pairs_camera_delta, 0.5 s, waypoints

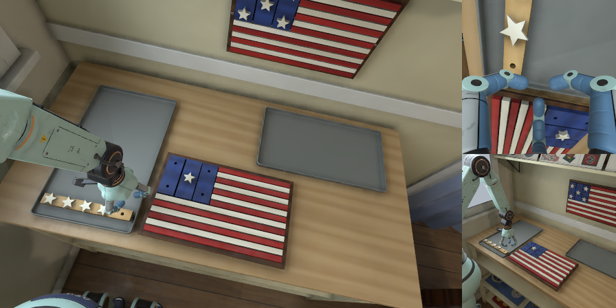R -295 120 759, -10 45 89, 45 -77 45, 32, tips 0 -25 133, 21 12 132, -21 12 133. Base. Camera 1647, 10 -46 -88

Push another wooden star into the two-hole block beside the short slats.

position x=-61 y=+26 z=-5 rotation rx=-0.7 ry=+1.0 rz=+2.9 grip=+1 thumb thumb_x=+0 thumb_y=+0 thumb_z=+0 index index_x=+0 index_y=+0 index_z=+0 middle middle_x=+0 middle_y=+0 middle_z=+0 | base forward=+0 left=+0 turn_left=+0.0
